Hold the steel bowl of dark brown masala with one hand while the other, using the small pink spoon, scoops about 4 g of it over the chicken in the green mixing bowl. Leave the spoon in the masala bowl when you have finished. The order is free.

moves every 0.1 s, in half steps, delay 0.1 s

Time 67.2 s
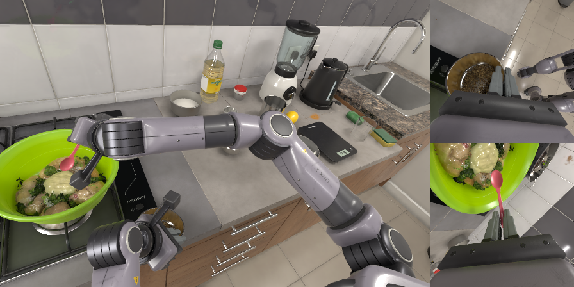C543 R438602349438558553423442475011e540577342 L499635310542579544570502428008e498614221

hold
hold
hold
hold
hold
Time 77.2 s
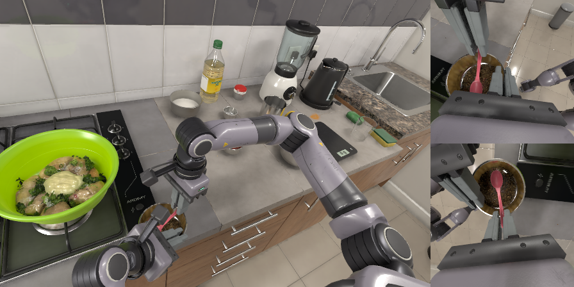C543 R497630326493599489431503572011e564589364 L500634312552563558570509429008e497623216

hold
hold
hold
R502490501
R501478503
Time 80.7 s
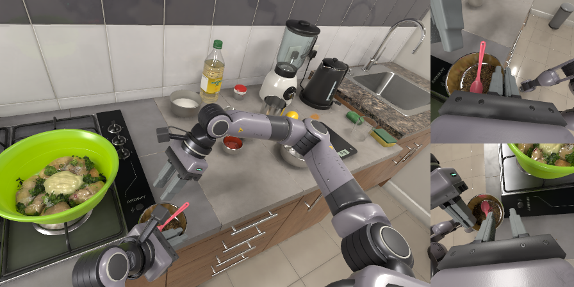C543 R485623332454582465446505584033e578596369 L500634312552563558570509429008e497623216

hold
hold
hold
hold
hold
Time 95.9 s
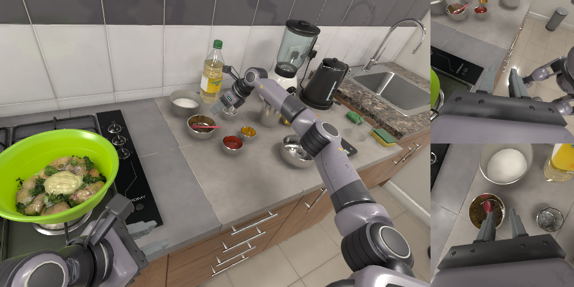C543 R520629439450584521548506588032e590596370 L489610299552563558570509429032e490609211

R514452493
R508472497
R503488499
hold
hold
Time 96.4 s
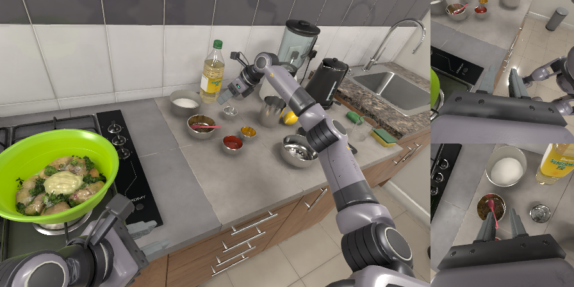C543 R523620438450584521548506588032e590594370 L489610299552563558570509429032e490609211

hold
hold
hold
hold
hold
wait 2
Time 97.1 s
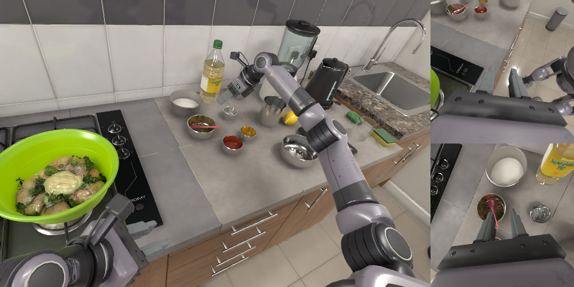C543 R523620438450584521548506588032e590594370 L489610299552563558570509429032e490609211

hold
hold
hold
hold
hold
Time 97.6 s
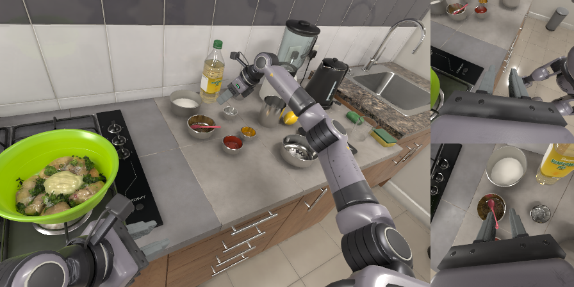C543 R523620438450584521548506588032e590594370 L489610299552563558570509429032e490609211

hold
hold
hold
hold
hold
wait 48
done
